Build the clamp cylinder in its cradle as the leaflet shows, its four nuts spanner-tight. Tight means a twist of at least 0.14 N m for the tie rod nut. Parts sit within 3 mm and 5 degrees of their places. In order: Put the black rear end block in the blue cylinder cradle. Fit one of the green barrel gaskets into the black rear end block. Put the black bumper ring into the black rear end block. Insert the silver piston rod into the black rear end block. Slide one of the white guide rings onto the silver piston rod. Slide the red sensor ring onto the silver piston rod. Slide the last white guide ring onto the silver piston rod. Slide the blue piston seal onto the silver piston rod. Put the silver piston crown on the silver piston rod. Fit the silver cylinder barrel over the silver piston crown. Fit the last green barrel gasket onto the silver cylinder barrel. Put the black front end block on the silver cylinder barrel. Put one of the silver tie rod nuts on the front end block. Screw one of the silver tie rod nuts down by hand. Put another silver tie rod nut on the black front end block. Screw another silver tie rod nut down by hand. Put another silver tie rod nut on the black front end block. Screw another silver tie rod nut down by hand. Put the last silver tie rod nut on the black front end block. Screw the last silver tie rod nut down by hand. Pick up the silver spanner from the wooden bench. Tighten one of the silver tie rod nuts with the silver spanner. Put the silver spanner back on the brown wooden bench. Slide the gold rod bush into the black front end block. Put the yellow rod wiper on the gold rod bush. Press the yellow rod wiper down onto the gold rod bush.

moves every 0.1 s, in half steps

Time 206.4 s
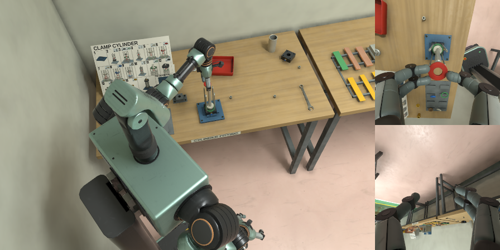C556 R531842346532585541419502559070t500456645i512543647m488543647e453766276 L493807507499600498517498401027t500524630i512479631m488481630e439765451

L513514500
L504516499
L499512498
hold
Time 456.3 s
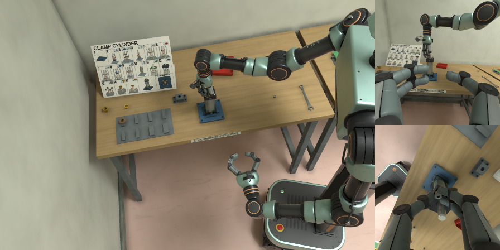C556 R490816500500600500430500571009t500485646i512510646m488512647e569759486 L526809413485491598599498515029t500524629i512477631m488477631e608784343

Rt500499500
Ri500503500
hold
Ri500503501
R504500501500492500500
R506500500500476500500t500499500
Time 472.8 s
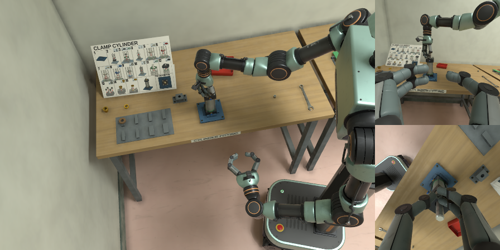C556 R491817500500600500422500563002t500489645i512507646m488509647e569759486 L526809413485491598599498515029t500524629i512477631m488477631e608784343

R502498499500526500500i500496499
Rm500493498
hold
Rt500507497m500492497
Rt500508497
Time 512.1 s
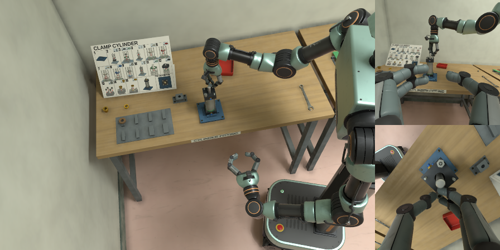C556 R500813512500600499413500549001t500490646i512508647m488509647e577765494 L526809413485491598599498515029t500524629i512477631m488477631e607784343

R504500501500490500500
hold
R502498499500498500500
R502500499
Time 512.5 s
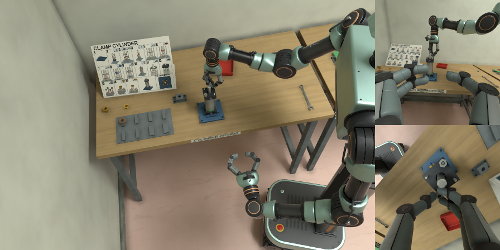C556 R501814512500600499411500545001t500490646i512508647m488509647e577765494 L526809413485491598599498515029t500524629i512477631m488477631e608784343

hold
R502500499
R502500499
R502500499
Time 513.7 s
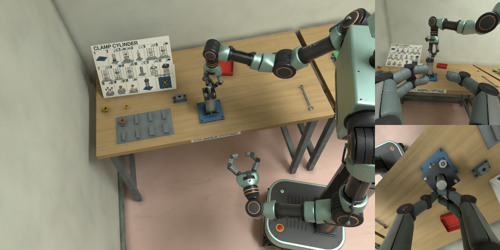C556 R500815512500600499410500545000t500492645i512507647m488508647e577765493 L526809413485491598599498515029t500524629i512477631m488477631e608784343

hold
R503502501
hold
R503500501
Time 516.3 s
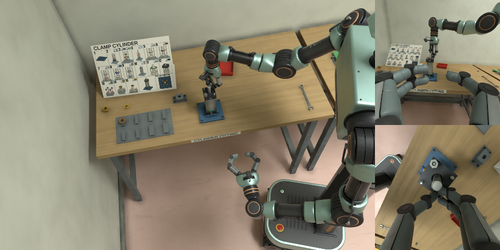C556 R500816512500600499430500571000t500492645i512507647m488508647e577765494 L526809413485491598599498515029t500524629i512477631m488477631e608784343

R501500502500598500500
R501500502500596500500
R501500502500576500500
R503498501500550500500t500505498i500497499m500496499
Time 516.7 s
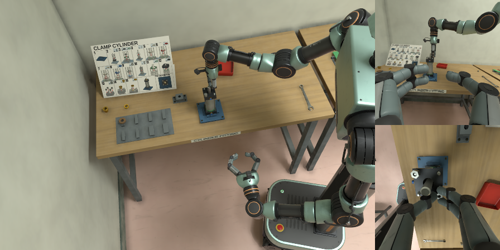C556 R499816513499600500483500599000t500491645i512507647m488507646e577764494 L526809412485491598599498515029t500524629i512477631m488477631e608784343

R503498501500526500500t500502500i500499500m500499500
Rt500499500i500501500m500501500
Rt500498500i500503500m500502500
Rt500497500i500504500m500504500
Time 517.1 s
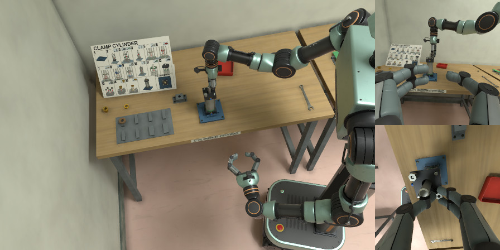C556 R498816513499600500490500600002t500489646i512508647m488509647e577764494 L526809413485491598599498515029t500524629i512477631m488477631e608784343

Rt500496500i500505500m500505500
Rt500494500i500508500m500506500
Rt500496500i500508500m500504500
Ri500505500
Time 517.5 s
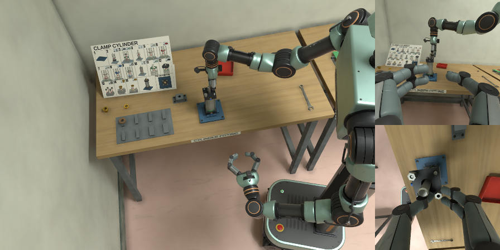C556 R499816513500600500490500600014t500484646i512516647m488514647e577764494 L526809413485491598599498515029t500524629i512477631m488477631e608784343

Ri500501500
R502498499500498500500i500499500
R502498499500484500500
R504498499501466502500i500499500
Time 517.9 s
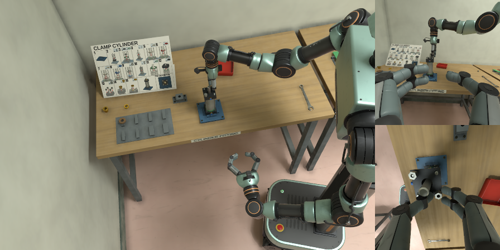C556 R499816513500600500483500598015t500484646i512516647m488515647e577764494 L526809413485491598599498515029t500524629i512477631m488477631e608784343

R504498499501436502500
R506498498500410500500
R506498498500398500500
R504498501500398500500
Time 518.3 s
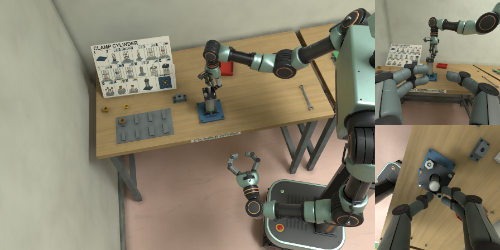C556 R500816512499600499428500569014t500484646i512515647m488515647e577765493 L526809413485491598599498515029t500524629i512477631m488477631e608784343

R504498501500420500500
R503498501500448500500
R504498501500474500500
hold
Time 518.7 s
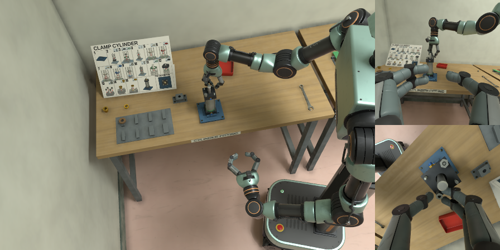C556 R501816512500600499409500541014t500484646i512515647m488515647e578765494 L526809413485491598599498515029t500524629i512477631m488477631e607784343

hold
R502498499
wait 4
R502500499
hold
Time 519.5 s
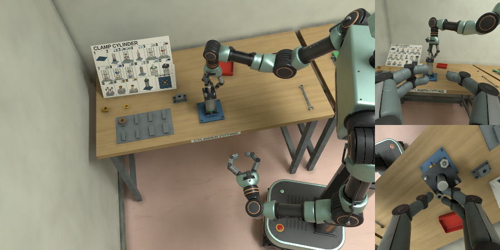C556 R501817512500600499409500541014t500484646i512515647m488515647e578765494 L526809413485491598599498515029t500524629i512477631m488477631e607784343

hold
R502498499
R502500499
hold
R502500499
hold
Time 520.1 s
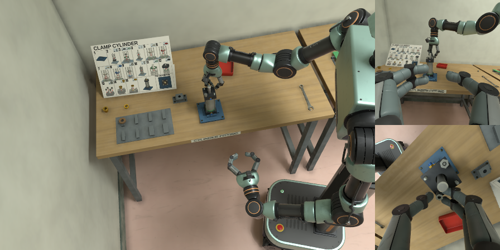C556 R500817512500600499409500541014t500484646i512515647m488515647e578765493 L526809413485491598599498515029t500524629i512477631m488477631e607784343

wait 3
R503500501
R504502501
hold
R502500499
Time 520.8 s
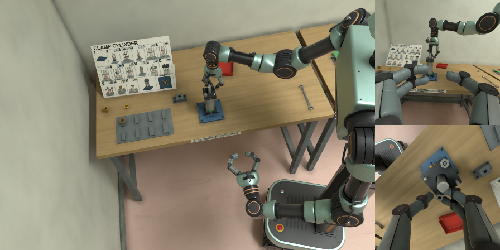C556 R501818512500600499409500541014t500484646i512515647m488515647e578765493 L526809413485491598599498515029t500524629i512477631m488477631e607784343

hold
R502500499
hold
R503502497
hold
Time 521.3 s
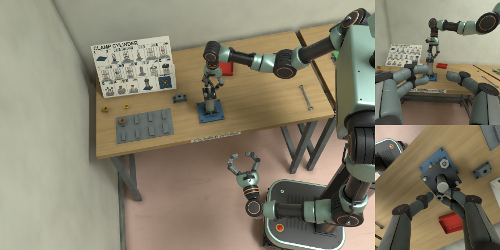C556 R500818512499600499409500541014t500484646i512515646m488515647e578765493 L526809413485491598599498515029t500524629i512477631m488477631e607784343

R501502497
hold
hold
Ri500502501
hold
hold
hold
Ri500503501
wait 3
R504502499i500503502
R504504499
R504504501
R504506501i500504502
hold
R504508501
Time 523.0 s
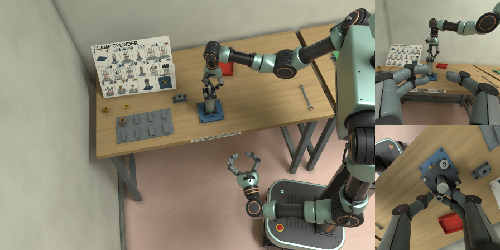C556 R500818512499600499409499541014t500484646i512514646m488515647e578765493 L526809413485491598599498515029t500524629i512477631m488477631e607784343

hold
hold
Ri500501501
R506508500i500499500
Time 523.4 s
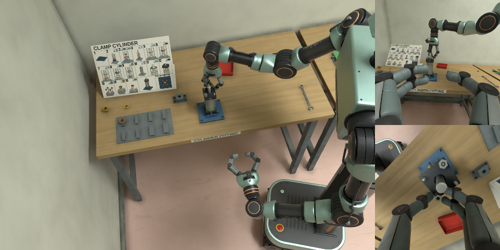C556 R500818512498600500409499541015t500484646i512517647m488515647e578765493 L526809413485491598599498515029t500524629i512477631m488477631e607784343

R504500499499500498500
Ri500498500
hold
hold
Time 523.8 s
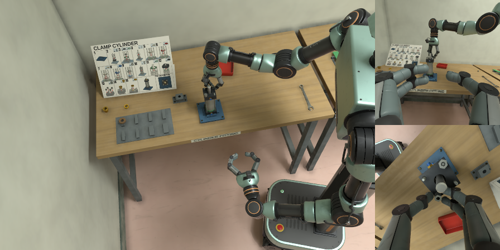C556 R500818512499600499409499541014t500484646i512515647m488515647e578765493 L526809413485491598599498515029t500524629i512477631m488477631e607784343

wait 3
R504498501
R504496501
R504492499
R504490499
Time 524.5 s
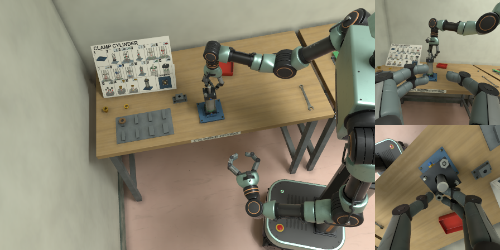C556 R500818512499600499409500541014t500484646i512515647m488515647e578765493 L526809413485491598599498515029t500524629i512477631m488477631e607784343

R502490499
R503492501
hold
hold
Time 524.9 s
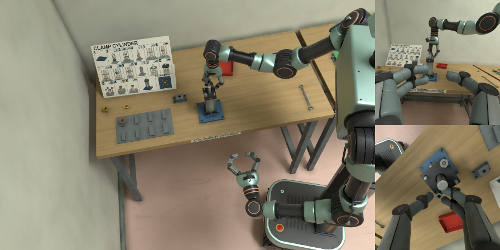C556 R501816512499600499409500541014t500484646i512515647m488515647e578765494 L526809413485491598599498515029t500524629i512477631m488477631e608784343

Rt500505500i500495500m500496500
Rt500506500i500494500m500495500
Rt500506500m500495500
Rt500506500i500494500m500495500
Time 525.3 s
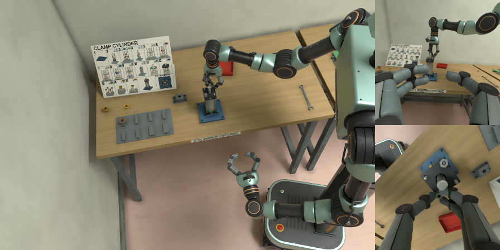C556 R501816512499600499409500541005t500489646i512510647m488511647e578765494 L526809413485491598599498515029t500524629i512477631m488477631e608784343

R502498499500502500500t500501500i500494500m500494500
R502498499500516500500t500503498i500497499m500498499
R502498499500534500500t500507496i500496497m500496497
R502498499500564500500t500511495i500495496m500495496
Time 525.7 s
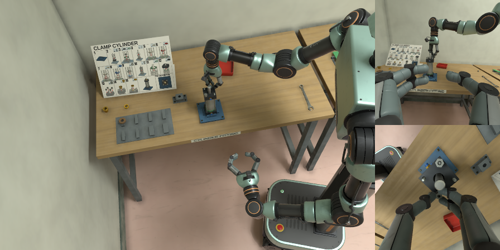C556 R500816512499600499417500556003t500489646i512509647m488509646e578765494 L526809413485491598599498515029t500524629i512477631m488477631e608784343

R502498499500590500500i500494497m500494497
R499496498500604500500
R500494500500600500500
R500494500500578500500
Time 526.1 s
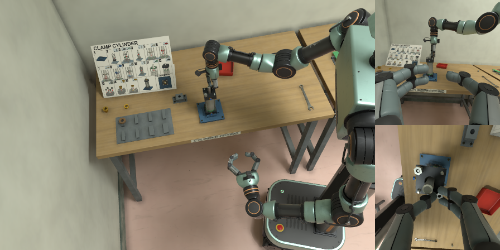C556 R499816512499600500466500594002t500490645i512509647m488509646e577765493 L526809413485491598599498515029t500524629i512477631m488477631e608784343

R501494502500554500500t500507497i500495498m500496498
R503494501501526502500t500502499i500498499m500498499
Rt500499500i500501500m500501500
Rt500498500i500503500m500502500
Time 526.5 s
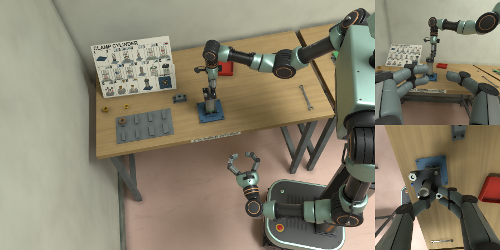C556 R499816513499600500490500600004t500488646i512509647m488510646e577765493 L526809413485491598599498515029t500524629i512477631m488477631e608784343

R503496501t500497500i500504500m500504500
Rt500497500i500505500m500505500
Rt500497499m500503500
hold
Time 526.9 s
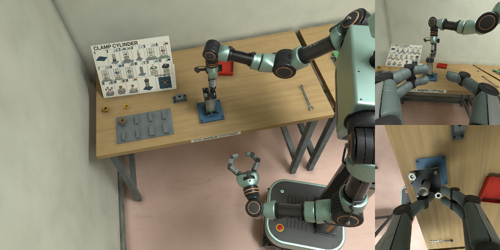C556 R499816513499600500490500600012t500485646i512514647m488514646e577765493 L526809413485491598599498515029t500524629i512477631m488477631e608784343

hold
Rt500499500
R504498499500498500500m500501500
R504498499500484500500
R504500499500466500500
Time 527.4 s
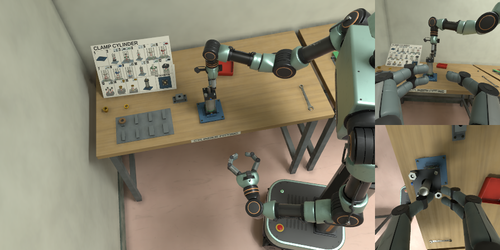C556 R499816513499600500486500599014t500484645i512515647m488515646e577765493 L526809413485491598599498515029t500524629i512477631m488477631e607784343

R504500499500436500500
R504500499500410500500
R504498501500398500500
R504498501500400500500
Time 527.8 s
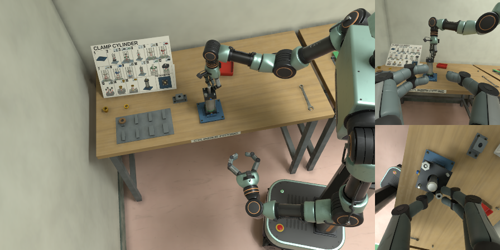C556 R500816512499600499434500575014t500484645i512515647m488515646e577765493 L526809413485491598599498515029t500524629i512477631m488477631e607784343

R504498501500420500500
R504498501500448500500
R503498501500476500500
R503498501500492500500
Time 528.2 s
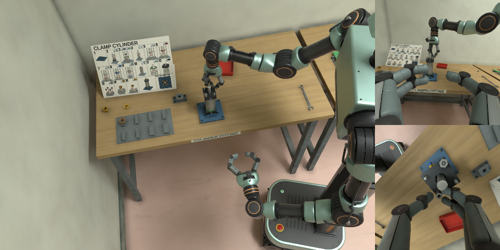C556 R501816512500600499409500542014t500484645i512515647m488515646e578765494 L526809413485491598599498515029t500524629i512477631m488477631e608784343

hold
Rt500504500i500495500m500497500
Rm500496500
Rt500505500i500495500
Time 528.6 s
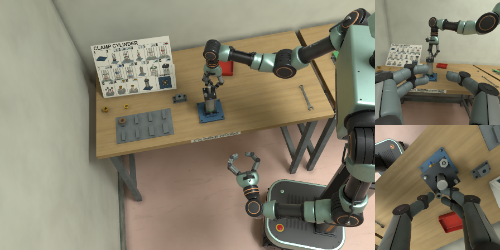C556 R500816512500600499409500541009t500487645i512512647m488513646e578765494 L526809413485491598599498515029t500524629i512477631m488477631e607784343

Rt500505500i500494499m500496500
Rt500505500i500494499m500496500
Rt500499500i500494499m500496500
R502498499500502500500t500502499i500498499m500499500
R502500499500516500500t500505497i500496498m500497498
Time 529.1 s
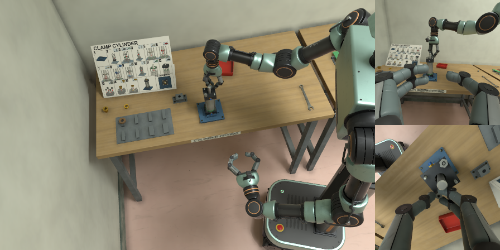C556 R500816512499600499409500542004t500488646i512508647m488510647e577765494 L526809413485491598599498515029t500524629i512477631m488477631e608784343

R504500501500534500500t500510496i500495497m500496498
R504498499500564500500t500510496i500494498m500495498
R502498499500590500500i500494498m500495498
R500498500500604500500
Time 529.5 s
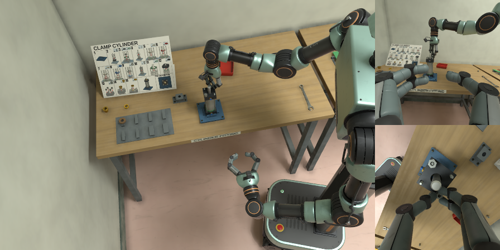C556 R500816512499600499428500569002t500490645i512509647m488510646e577765493 L526809413485491598599498515029t500524629i512477631m488477631e608784343

R500498500500602500500i500493497
R501496502502578499500
R503496501502552499500t500506498i500495498m500496499
R503496501500526500500t500502499i500499499m500499499
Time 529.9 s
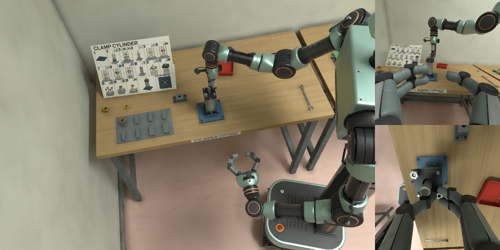C556 R499816513500600500486500599002t500490645i512508647m488509646e577765493 L526809413485491598599498515029t500524629i512477631m488477631e608784343

Rt500499500i500501500m500501500
Rt500498500i500502500m500502500
Rt500497499i500504500m500504500
Rt500497499i500505500m500505500
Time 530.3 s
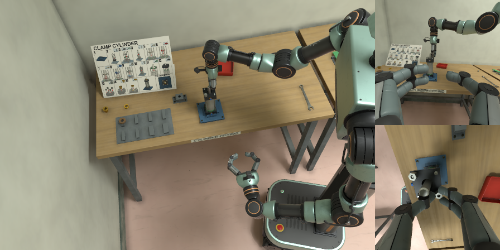C556 R499816513500600500490500600007t500487646i512510647m488511646e577764493 L526809413485491598599498515029t500524629i512477631m488477631e608784343

Rt500497499m500503500
Ri500503500m500501500
R502498499500498500500t500499500i500503500
R502500499500486500500i500501500
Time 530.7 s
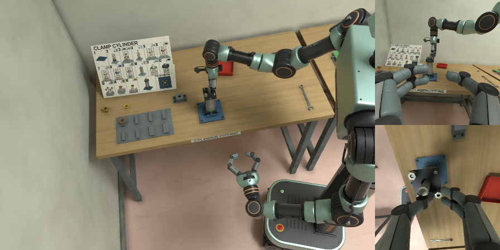C556 R499816513500600500490500599013t500484645i512514647m488514646e577764493 L526809413485491598599498515029t500524629i512477631m488477631e608784343

R501500497501466502500t500500501m500501500
R504500499501436502500
R504498501500410500500
R505498502500396500500
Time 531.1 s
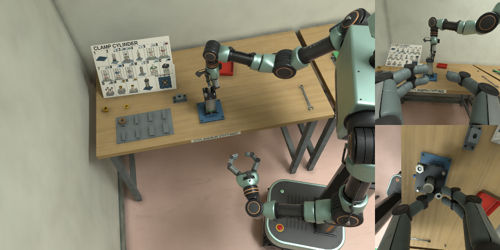C556 R499816512499600500449500586014t500484646i512515647m488515646e577765493 L526809413485491598599498515029t500524629i512477631m488477631e607784343

R504498501500400500500
R504498501500422500500
R504498499500448500500
R504498499500474500500
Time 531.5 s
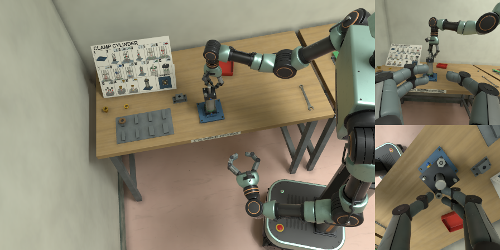C556 R500816512499600500411499545014t500484646i512515647m488515646e578765493 L526809413485491598599498515029t500524629i512477631m488477631e607784343

hold
hold
Rt500505500i500496500m500497500
Ri500495500m500496500
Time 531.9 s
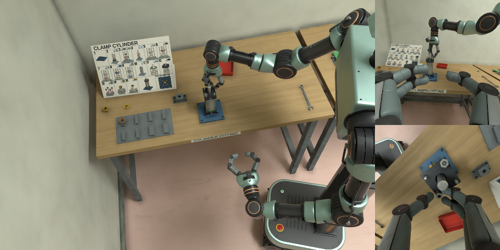C556 R501816512499600500409500541013t500485646i512514647m488515646e578765493 L526809413485491598599498515029t500524629i512477631m488477631e607784343

Rt500505500i500495500
Rt500505500i500495500m500496500
R503498501500504500500t500501500i500494500m500496501
R502498499500516500500i500494499m500498500
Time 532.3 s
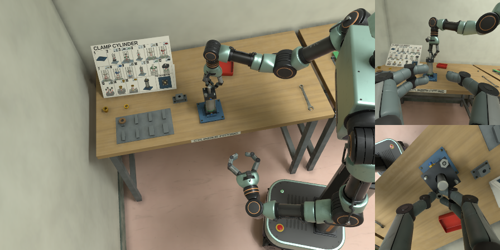C556 R501816512499600500409500541005t500489646i512510647m488511647e578765493 L526809413485491598599498515029t500524629i512477631m488477631e607784343

R502498499500534500500t500504499i500498499
R502498499500564500500t500508497i500497498m500497498
R502498499500590500500t500509496i500496498m500496498
R502498499500602500500i500495498
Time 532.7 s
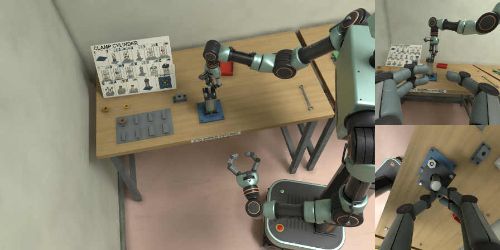C556 R500816512499600500435500576003t500490646i512509647m488510647e577765493 L526809413485491598599498515029t500524629i512477631m488477631e607784343

R500498500500600500500m500496498
R500498500500576500500t500508497i500494497m500495498
R502498499500552500500t500509496i500493497
R503498501501526502500m500494498
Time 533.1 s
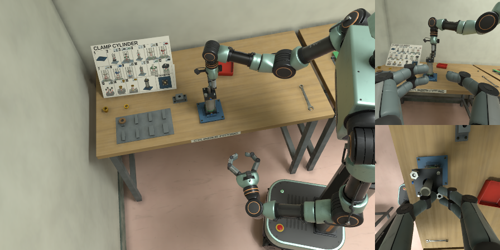C556 R499816512500600500486500599002t500491646i512509647m488510646e577765493 L526809413485491598599498515029t500524629i512477631m488477631e608784343

hold
R504496501500502500500
hold
Rt500509496
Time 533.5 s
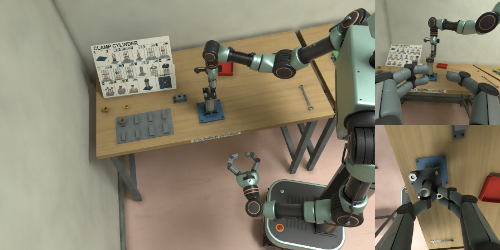C556 R499816512499600500491500600002t500491646i512509647m488510646e577765493 L526809413485491598599498515029t500524629i512477631m488477631e608784343

Rt500507497i500495498m500496498
Rt500502499i500498499m500499499
Rt500499500i500501500m500501500
Rt500498500i500502500m500502500
Rt500497500i500503500m500503500
Rt500496500i500505500m500505500
Rt500495500i500506500
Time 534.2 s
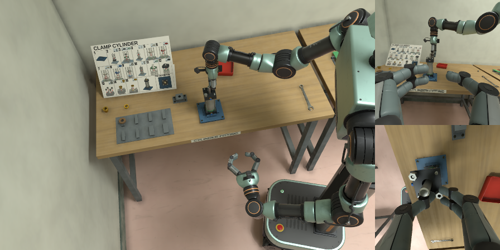C556 R499816512499600500491500600007t500488646i512511647m488512646e577765493 L526809413485491598599498515029t500524629i512477631m488477631e608784343

Rt500497500i500505500m500502500
Ri500504500
Ri500501500
R502498499500496500500i500499500
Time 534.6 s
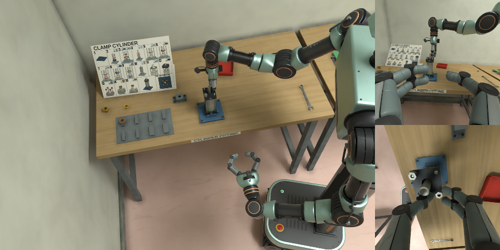C556 R499816513499600500491500600015t500484646i512517647m488515646e577765493 L526809413485491598599498515029t500524629i512477631m488477631e608784343

R502498499500484500500
R502498499500466500500
R504498499500436500500
R504498501500410500500
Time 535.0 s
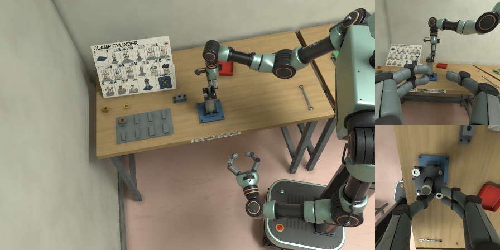C556 R499816512500600500466500594015t500484646i512515647m488515646e577765493 L526809413485491598599498515029t500524629i512477631m488477631e607784343

R504498501500396500500
R503498503500398500500
R503498501500422500500
R503500501500450500500
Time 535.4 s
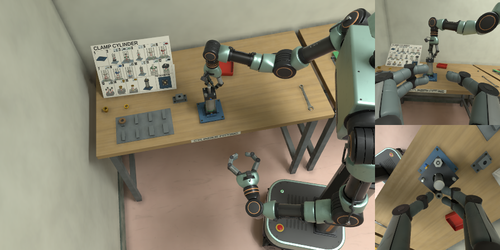C556 R500816512500600500414500552015t500484646i512515647m488515646e577765493 L526809413485491598599498515029t500524629i512477631m488477631e608784343

R502498499498474501500
hold
hold
Rt500505500i500496500m500496500
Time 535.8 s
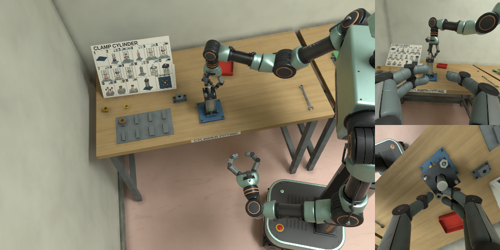C556 R500816512500600499409500541015t500484646i512515647m488515646e577765494 L526809413485491598599498515029t500524629i512477631m488477631e608784343

Rt500506500i500495500
Rt500506500i500495500m500496500
Rt500506500i500495500m500495500
Rt500501499i500495500m500495500
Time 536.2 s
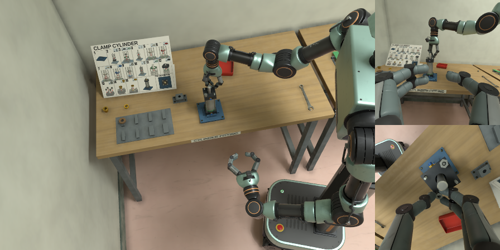C556 R500816512500600499409500541006t500489646i512511647m488512646e577765494 L526809413485491598599498515029t500524629i512477631m488477631e607784343

Ri500494500m500499500
R502500499500502500500t500504498i500498499m500498499
R504500499500516500500t500509497i500498498m500497498
R504500499500534500500t500511497i500497498m500495498
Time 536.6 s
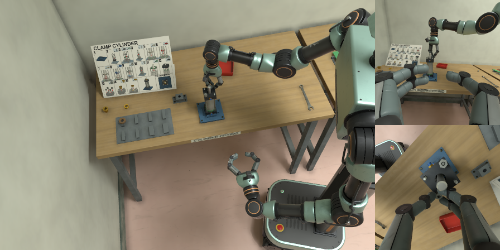C556 R500816512500600499410500543004t500489646i512508647m488511647e577765494 L526809413485491598599498515029t500524629i512477631m488477631e607784343

R502498499500564500500t500509497
R500498500502590499500
R498498501502602499500i500495498m500494498
R499498503501602502500
